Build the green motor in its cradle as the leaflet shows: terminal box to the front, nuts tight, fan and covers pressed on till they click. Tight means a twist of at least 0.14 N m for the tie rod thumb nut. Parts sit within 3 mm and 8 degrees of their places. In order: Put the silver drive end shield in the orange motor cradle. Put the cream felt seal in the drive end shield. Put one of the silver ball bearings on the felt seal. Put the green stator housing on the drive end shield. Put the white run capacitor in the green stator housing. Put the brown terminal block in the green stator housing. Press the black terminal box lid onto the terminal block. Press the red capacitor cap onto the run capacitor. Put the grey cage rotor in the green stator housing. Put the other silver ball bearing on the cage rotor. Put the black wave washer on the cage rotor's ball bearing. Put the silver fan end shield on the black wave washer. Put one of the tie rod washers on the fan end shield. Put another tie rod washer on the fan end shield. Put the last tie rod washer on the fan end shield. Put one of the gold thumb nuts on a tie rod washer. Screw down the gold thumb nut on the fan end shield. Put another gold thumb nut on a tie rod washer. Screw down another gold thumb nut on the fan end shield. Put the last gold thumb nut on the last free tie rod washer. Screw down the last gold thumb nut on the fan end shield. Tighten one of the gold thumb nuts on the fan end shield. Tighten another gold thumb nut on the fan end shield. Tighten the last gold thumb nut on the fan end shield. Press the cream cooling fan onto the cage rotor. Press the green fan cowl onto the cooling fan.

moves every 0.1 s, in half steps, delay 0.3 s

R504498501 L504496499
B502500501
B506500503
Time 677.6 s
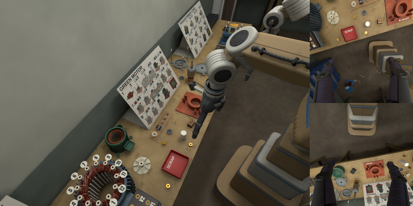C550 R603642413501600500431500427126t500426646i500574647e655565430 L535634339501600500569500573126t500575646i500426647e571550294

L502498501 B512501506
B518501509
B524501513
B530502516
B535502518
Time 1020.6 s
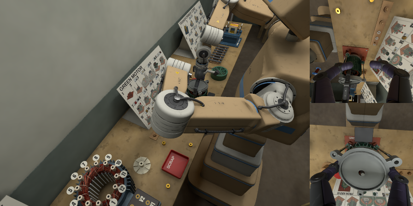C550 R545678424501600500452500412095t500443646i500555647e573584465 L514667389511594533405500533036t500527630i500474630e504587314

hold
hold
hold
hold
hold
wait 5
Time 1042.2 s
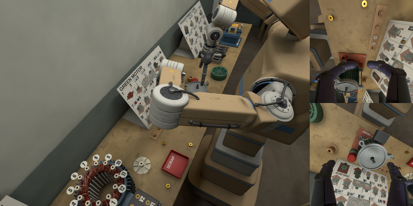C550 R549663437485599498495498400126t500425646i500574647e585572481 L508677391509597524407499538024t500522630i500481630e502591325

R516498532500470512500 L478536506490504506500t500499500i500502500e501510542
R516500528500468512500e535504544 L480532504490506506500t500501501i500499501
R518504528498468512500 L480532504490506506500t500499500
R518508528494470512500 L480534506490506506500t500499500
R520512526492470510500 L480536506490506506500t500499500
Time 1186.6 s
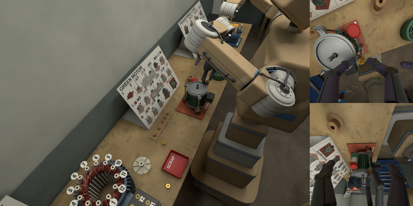C550 R563673461470584455583499444126t500425646i500574647e621595529 L558675434501600500559500580026t500522646i500479647e533584390

L502498496500390500500e500504500
L500496496500390500500e500500500
L500498494500388500500e500502500
L502498496500390500500e500502502
L502498496500390500500e502502502
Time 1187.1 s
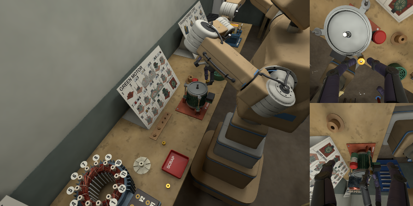C550 R563673461470584455583499444126t500425646i500574647e621595529 L558675434501600501467500594026t500522646i500479647e533584390

L502498498500390500500e500504502
L502498498500392500500e502500502
L502498498500390500500e500502502
L500498498500390500500e500500500
L500498496500390500500e500502500
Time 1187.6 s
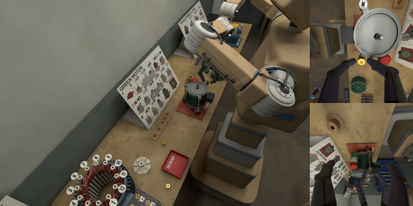C550 R563673461470584455583500444126t500425646i500574647e621595529 L558675434500600501403500525026t500522646i500479647e533584390

L500498494500390500500e500498500
L500496494500392500500e500498500
L500498496500390500500t500502500e498504500
L500500496500390500500e500502500
L500498496502390500500e496506500
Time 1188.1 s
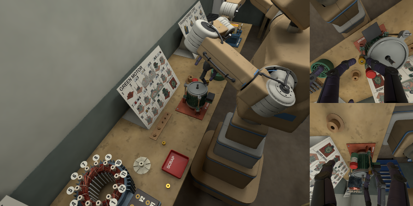C550 R563673461470584455583500444126t500425646i500574647e621595529 L558674434499600500420500440024t500520646i500479647e533584390

L502496496502390500500e498502500
L502498498502396500500e500502500
L500498498500422500500e500502500
L502496496500452498500
L502498496500476500500
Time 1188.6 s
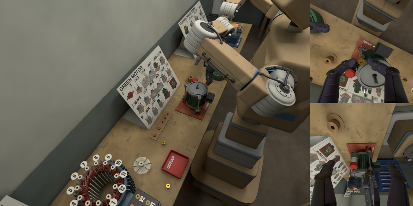C550 R563673461470584455583499444126t500425646i500574647e621595529 L558675434499600500515500401026t500522646i500479647e533585390

hold
L500500498
hold
hold
hold
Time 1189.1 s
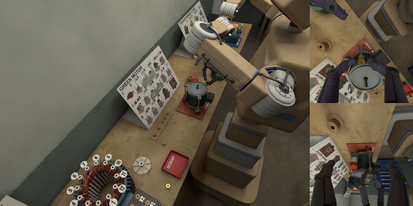C550 R563673461470584455583500444126t500425646i500574647e621595529 L558675434499600499537500407026t500522646i500479647e533585391

Lt500496500i500506499
hold
Lt500496500i500506500
Lt500496500i500505500
Lt500496500i500501500
Lt500499500i500502499
Lt500497498i500507497
Lt500494497i500512495
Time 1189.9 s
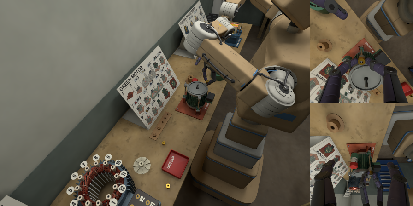C550 R563673461470584455583500444126t500425646i500574647e621595529 L558675434499600500537500407014t500516646i500485646e533585391

Lt500492497i500514495
Li500513495
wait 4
L502498496500514500500
L502498496500530500500
L502496496500554500500
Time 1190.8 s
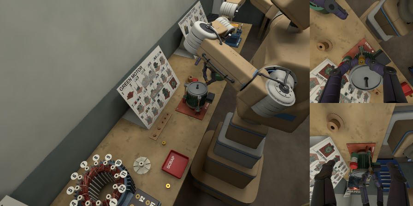C550 R563673461470584455583500444126t500425646i500574647e621595529 L558675434499600500537500407013t500516645i500486646e533585391

L502496496500572500500
L502498496500582500500
L502498496500586500500e510480498
L502496496500586500500e512478498
L502496496500586500500e510482500
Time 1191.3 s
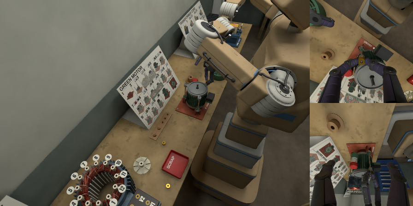C550 R563673461470584455583499444126t500425646i500574647e621595529 L558675434499600500503500400012t500515645i500486646e533584390

L502496496500584500500e508484500
L502496496500584500500e510484500
L500496498500586500500e504496500
L500496498500586500500e500502500
L500498498500584500500
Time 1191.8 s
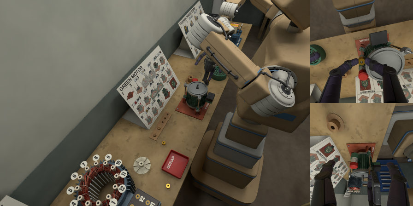C550 R563673461470584455583499444126t500425646i500574647e621595529 L558675433499600501427500432012t500515646i500487646e536578390

L500498498500584500500e500502502
L500496498500584500500e500502502
L500498498500584500500e498504500
L500498498502584502500e500504500
L500496498502584502500
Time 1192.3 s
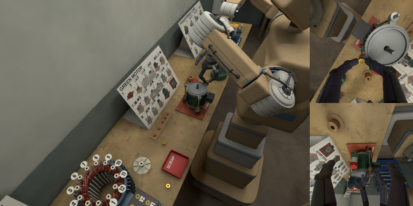C550 R563673461470584455583500444126t500425646i500574647e621595529 L558675434500600500400500502012t500516646i500487646e536578390

L500496498500586500500e500500502
L502498498500586500500e500502502
L502498498500586500500e500502502
L500496498500586500500e498504502
L500496498500584500500t500494498i500511496
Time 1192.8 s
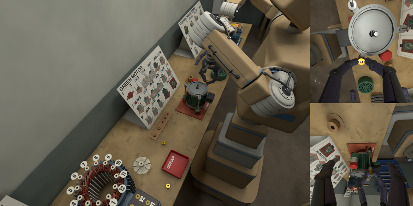C550 R563673461470584455583500444126t500425646i500574647e621595529 L558675434500600501429500570012t500515646i500487646e536578390

L500500496500586500500e500502500
L500500496502586502500i500511496e500504500
L502502496500588500500e500504502
L500508496500586500500i500510497e498510504
L500512500500586500500e500510506
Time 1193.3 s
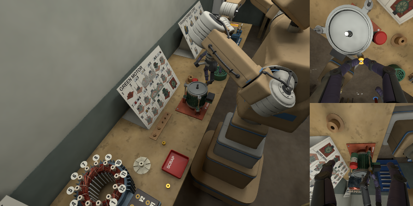C550 R563673461470584455583500444126t500425646i500574647e621595529 L558674434501600500497500600007t500512644i500488645e536578390

L500510500500586500500e500508504
L502510498502586500500i500509497e498510504
L502510498502586500500t500499500e498508502
L502510498502586500500e496512504
L502510498500586500500e498510504
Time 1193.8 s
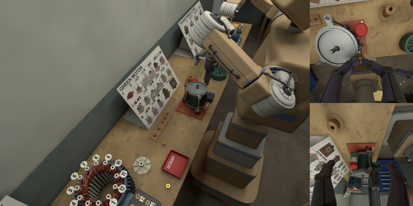C550 R563673461470584455583500444126t500425646i500574647e621595529 L558673434501600499567500574001t500508643i500491644e537578390

L504510498500586500500e500506504
L506510496500586500500e496510504
L506510496500586500500e498508504
L504512496500586498500e500506504
L504510496498582498500e500504502
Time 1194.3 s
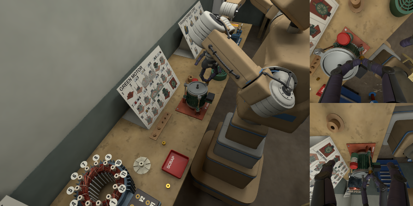C550 R563673461470584455583499444126t500425646i500574647e621595529 L558673434500600500600500507001t500509643i500491644e537577390

L504510494498566500500e498510504
L504512492500544500500
L504512492500524500500
hold
hold
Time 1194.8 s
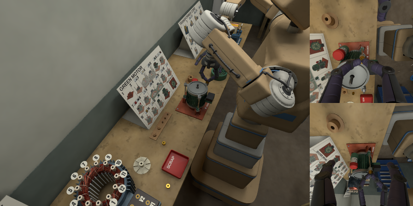C550 R563673461470584455583500444126t500425646i500574647e621595529 L558673434499600500582501443000t500509643i500492644e537577390

hold
hold
L504508494
L504506494
L504504492
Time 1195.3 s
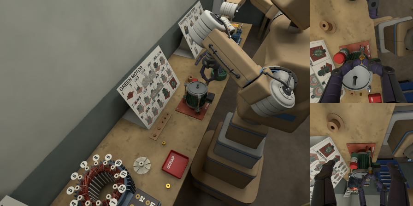C550 R563673461470584455583500444126t500425646i500574647e621595529 L558673434499600501578501437000t500509643i500492644e537577389

L502500492
L502498492t500497499
L502498494i500508497
L502498494
L502496494
hold
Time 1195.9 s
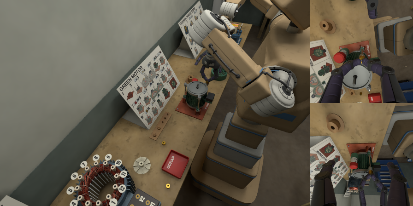C550 R563673461470584455583499444126t500425646i500574647e621595529 L558673434499600500578501437001t500509644i500492644e537576389

hold
Lt500497499
Lt500501500i500503498
Lt500508502i500494501
Lt500512503i500487502
Lt500511502i500487502
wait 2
Li500499500
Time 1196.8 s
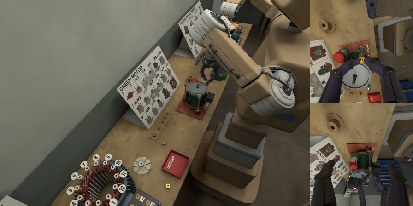C550 R563673461470584455583500444126t500425646i500574647e621595529 L558672434499600500578500437012t500516645i500487645e537576389

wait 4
L502502498
L502506498
L502506496
L502506496
L502506496
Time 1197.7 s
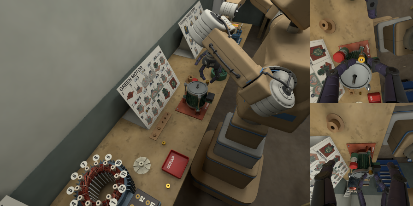C550 R563673461470584455583500444126t500425646i500574647e621595529 L558673434499600500578500438027t500522646i500479647e537576389

L502506498
hold
hold
L500498496
hold
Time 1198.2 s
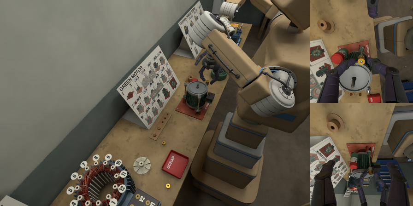C550 R563673461470584455583500444126t500425646i500574647e621595529 L558675434499600500578500438027t500522646i500479647e537578390

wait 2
Lt500495500i500505500
hold
Lt500495500i500505500
Lt500495500i500505500
Lt500495500i500505500
Lt500499500i500505500
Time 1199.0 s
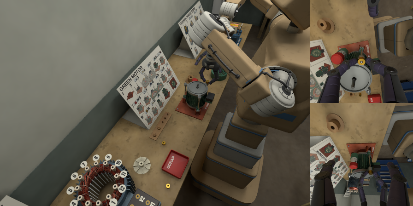C550 R563673461470584455583500444126t500425646i500574647e621595529 L558675434499600500578500438019t500518646i500482647e537578390

Lt500497499i500504499
Lt500494497i500509496
Li500508496
Lt500492497i500509496
Li500509497
Lt500493498
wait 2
L502498498500486500500
L502496498500470500500
L502496498500452500500
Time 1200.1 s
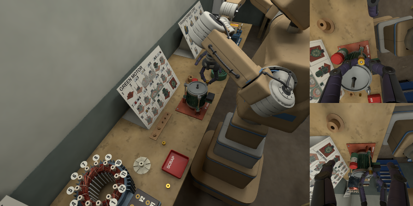C550 R563673461470584455583500444126t500425646i500574647e621595529 L558675434499600500578500438012t500515646i500486647e537578390

L500496498500442500500
L500496498500434500500
L502496498502432500500
L502496498502434500500
L502496496500432500500
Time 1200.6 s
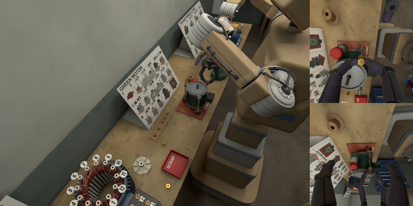C550 R563673461470584455583499444126t500425646i500574647e621595529 L558675434500600499595500470012t500515646i500486647e535580390

L502496496500432500500
L502498498500432500500
L502498498500432500500
L502496496500434500500e498504500
L502496496502432500500e502496500
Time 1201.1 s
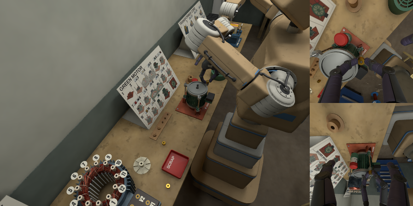C550 R563673461470584455583499444126t500425646i500574647e621595529 L558675434500600500596500530012t500514646i500485647e533584391

L502498498500432500500
L502498496500432500500
L502496496500432500500e498502500
L500498496500432500500e502494498
L502498496500434500500e502498500
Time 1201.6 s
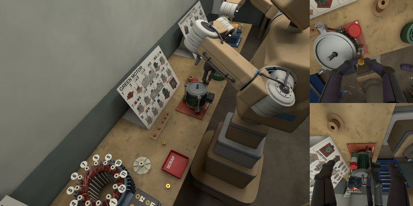C550 R563673461470584455583500444126t500425646i500574647e621595529 L558675434500600500566500575012t500514646i500485647e533584391

L502498496500432500500e498506500
L502498496500432500500e500498500
L502498498500432500500e502498500
L502498498500432500500e498504502
L502498498502432500500e496510502
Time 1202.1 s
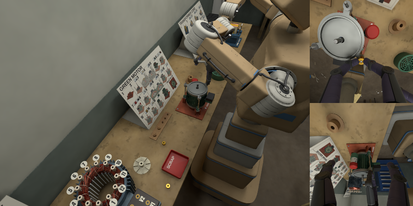C550 R563673461470584455583500444126t500425646i500574647e621595529 L558675434500600500512500599007t500512645i500488646e533585390

L502498498502434500500e500498500
L502498498500432500500e502498500
L502498498500434500500e500504502
L502498498500432500500e500502500
L500498498500436500500e502496500
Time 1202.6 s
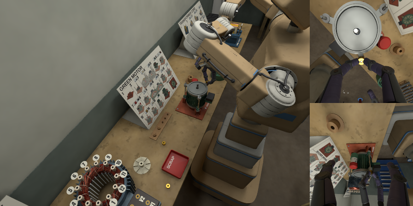C550 R563673461470584455583499444126t500425646i500574647e621595529 L558675434500600501448499585006t500512645i500489646e533584391

L502498498500446500500e502498500
L502498498500460500500
L502498496500478500500
hold
hold
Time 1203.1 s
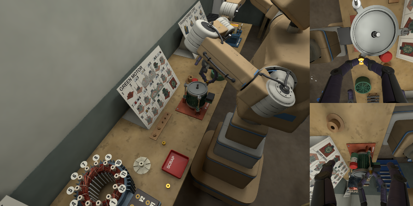C550 R563673461470584455583500444126t500425646i500574647e621595529 L558675434500600501411499546006t500512645i500489646e533584391

Li500504499
Lt500499500i500502500
Lt500501500i500499500
Lt500503500i500497500
L500498498t500505500i500495500
Lt500511500i500490500
Lt500508500
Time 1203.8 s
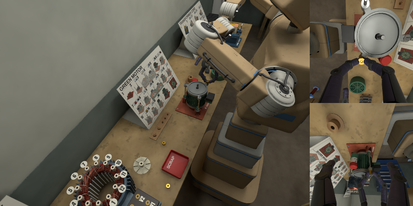C550 R563673461470584455583500444126t500425646i500574647e621595529 L558675434500600501408500540009t500513646i500488646e533585391

hold
hold
hold
Li500499500
hold
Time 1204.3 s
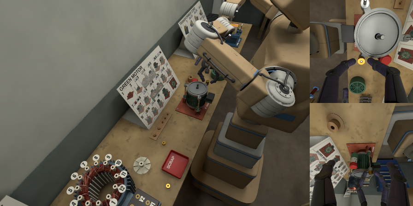C550 R563673461470584455583500444126t500425646i500574647e621595529 L558675434500600501408500540029t500523646i500478646e533585391

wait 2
L502484496
L500470496
L498454494e504464486
L494450488500498500500e506452480
L486454478500490500500e496460472
L476468468500482500500e481478464
L465480458500476500500
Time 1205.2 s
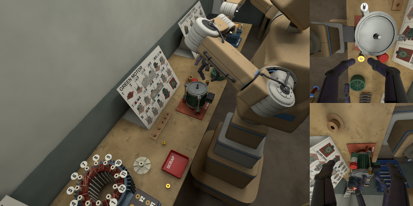C550 R563673461470584455583499444126t500425646i500574647e621595529 L557668434500600501408499540030t500523646i500477646e534578388

L459488455500474500500
L457490451500474500500e471486450
L457490449500474500500e475480448
L457490451500474500500e475486450
L457494455500474500500e473498454
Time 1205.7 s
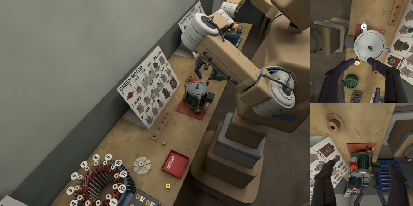C550 R563673461470584455583500444126t500425646i500574647e621595529 L549662425500600501403499523030t500523646i500477646e527574377

L457500453498472500500e473506454
L461504453498474498500e475508454
L461506451500474500500
L459510449500476500500
L459514449500476500500
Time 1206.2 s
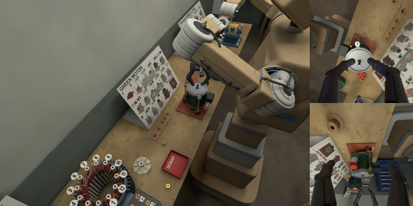C550 R563673461470584455583499444126t500425646i500574647e621595529 L539661414499600501400499501030t500523646i500477646e521572366

L459516451498476500500
L461516453498474500500
L459514453500474500500
L459514451500474502500
L461512451500476502500
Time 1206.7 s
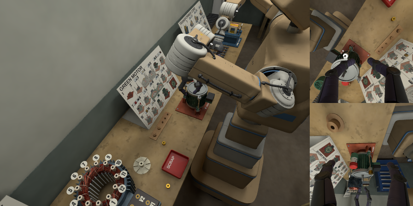C550 R563673461470584455583500444126t500425646i500574647e621595529 L527665401500600501403500477030t500523646i500477646e514576350

L461512451500476500500
L461514453500476500500
L461516455500474500500e497512460
L461518455500474500500
L463522455500476502500
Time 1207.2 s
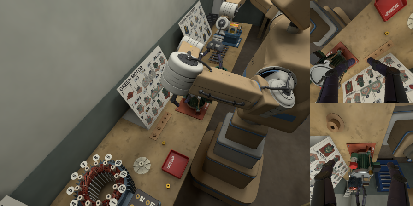C550 R563673461470584455583500444126t500425646i500574647e621595529 L516669388500600501411500455030t500523646i500477646e511581337

L465530456498478502500
L467536460498480502500
L467540462500480500500
L467538464500480500500
L467538464500478502500
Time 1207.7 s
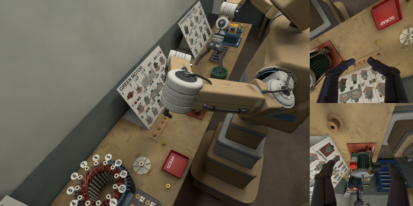C550 R563673461470584455583500444126t500425646i500574647e621595529 L506676377500600500422500437030t500523646i500477646e510587327

L470540466500478502500
L471542464500480502500
L474544466500482502500
L476544470500484502500
L484550478500488500500
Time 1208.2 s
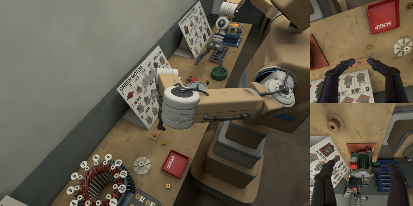C550 R563673461470584455583500444126t500425646i500574647e621595529 L498686369500600500434500425030t500523646i500477646e510593322

L494554486
L500552494
L502544500
L502534500
L504524500
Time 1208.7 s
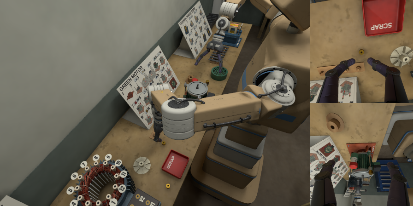C550 R563673461470584455583500444126t500425646i500574647e621595529 L492700362500600500444500417030t500523646i500477646e509601320

L502512500
hold
hold
hold
hold
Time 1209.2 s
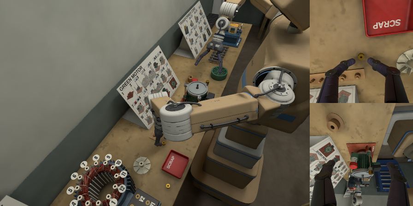C550 R563673461470584455583500444126t500425646i500574647e621595529 L492708362500600500443500418030t500523646i500477646e508606321

hold
hold
L504496502
hold
L504496502
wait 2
L502500500
L502502500t500497499i500505499
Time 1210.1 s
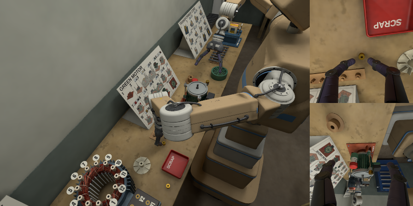C550 R563673461470584455583500444126t500425646i500574647e621595529 L493708363500600500443500418030t500523646i500477646e508606321

L504506498t500498500i500502500e500516500
L506510498t500497500i500505499e500520498
L506512498t500501501i500499501
L504512498t500497499i500506499
L504510498t500500501i500499500
L504508498i500499500
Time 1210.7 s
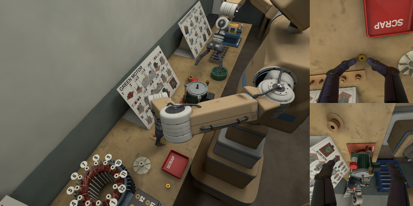C550 R563673461470584455583500444126t500425646i500574647e622595529 L493711362500600500443500418023t500521646i500481646e508609321

L502504500t500501501i500497501
L502502500
hold
hold
L502498500
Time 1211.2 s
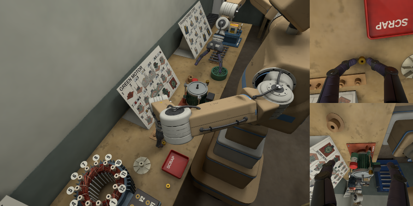C550 R563673461470584455583500444126t500425646i500574647e622595529 L493713362500600500443500418024t500521647i500480646e508611321

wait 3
L500498498
Lt500501499
hold
L502500500
hold
hold
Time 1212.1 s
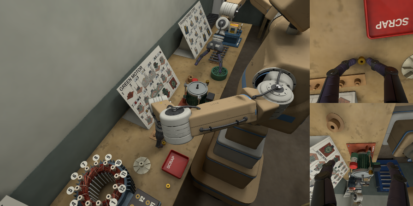C550 R563673461470584455583500444126t500425646i500574647e622595529 L493714362500600500443500418025t500521646i500480647e508611321

hold
Lt500496500i500505500
hold
Lt500496500
Lt500496500i500505500
Lt500496500
Lt500496500i500504500
Lt500499500i500503499
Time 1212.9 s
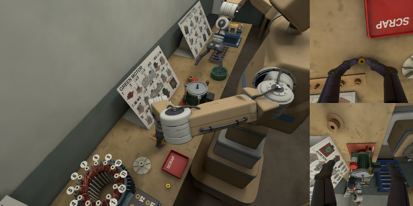C550 R563673461470584455583500444126t500425646i500574647e622595529 L493714362500600500443500418017t500517646i500484646e508611321

Lt500497498i500508497
Lt500496498
Lt500495498i500509497
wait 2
L502486498
L502474498
L502456502
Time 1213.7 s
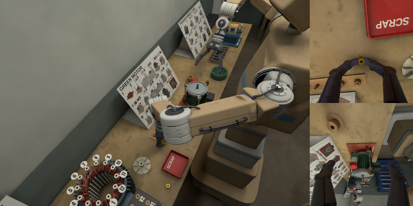C550 R563673461470584455583500444126t500425646i500574647e622595529 L493714362500600500443500418012t500515645i500486646e508611321

L504444504
L506440508500496500500
L508440514500492500500
L512446520500486500500
L516448526500482500500
